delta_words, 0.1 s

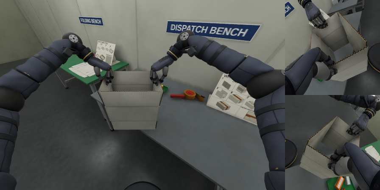R 82 284 417, 0 100 -9, -99 -1 -10, 0, tips 16 40 124, 20 53 125, 5 53 125, -12 53 121, -27 51 109. L -200 294 436, 0 99 -13, -99 -1 -11, 0, tips 15 -38 124, 20 -51 125, 4 -52 124, -13 -53 122, -29 -51 110. Base. Head 0 41. Camera 1414, 0 66 75, 100 0 0

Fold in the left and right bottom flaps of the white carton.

R left 1 up 1 tipaway 0t503526487i500488495m500491495r500497499l501498499 L left 1 tipaway 0 open 1t502472487i499516493m501504498r501504498l500502499 B559503554
